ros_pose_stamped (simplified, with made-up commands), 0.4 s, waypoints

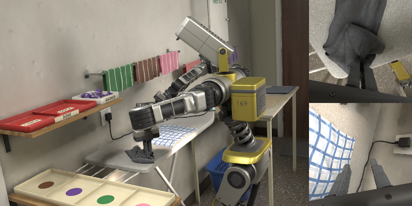R 473 -18 1008, 57 48 -67, 51 43 74, 40. L 323 264 913, 0 0 -100, -57 -82 0, 5. Base. Camera -568 1483 1513, 55 -80 -24, -84 -54 -10
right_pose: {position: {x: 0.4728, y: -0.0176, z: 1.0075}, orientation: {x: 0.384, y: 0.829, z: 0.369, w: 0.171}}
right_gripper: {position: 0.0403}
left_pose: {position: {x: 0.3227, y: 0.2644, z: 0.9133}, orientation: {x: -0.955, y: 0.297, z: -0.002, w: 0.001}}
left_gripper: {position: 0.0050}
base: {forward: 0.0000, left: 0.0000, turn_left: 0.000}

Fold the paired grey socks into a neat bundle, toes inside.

left_pose: {position: {x: 0.3104, y: 0.2637, z: 0.9117}, orientation: {x: -0.955, y: 0.295, z: 0.000, w: 0.000}}
left_gripper: {position: 0.0000}
